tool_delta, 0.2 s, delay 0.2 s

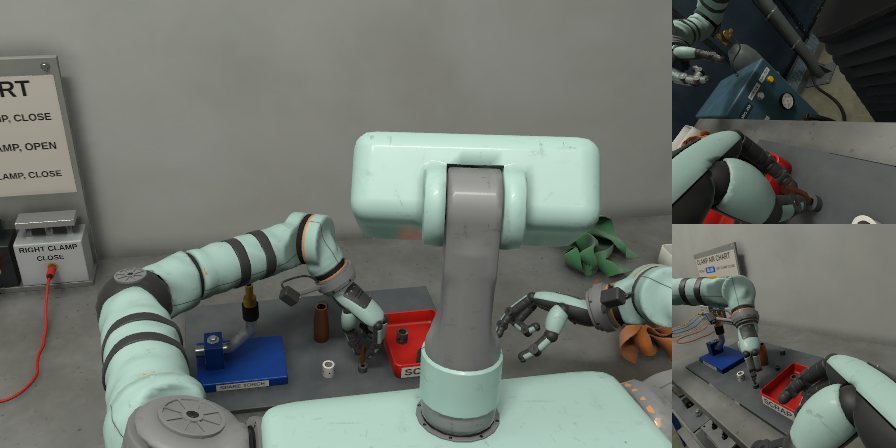R 254 658 760, -69 64 -34, -44 0 90, 26, tips 13 13 104, 13 66 105, 5 37 62. L 52 754 848, -1 100 0, -94 -1 35, 0, tips 13 -32 104, 14 -49 105, 5 -37 58. Base. Camera 805, 1 52 85, 100 -1 0

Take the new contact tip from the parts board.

R500500500500500500501t500499499i500500500m500500500 L499500482500500500501t501492497i501508497m500500497 B500500500
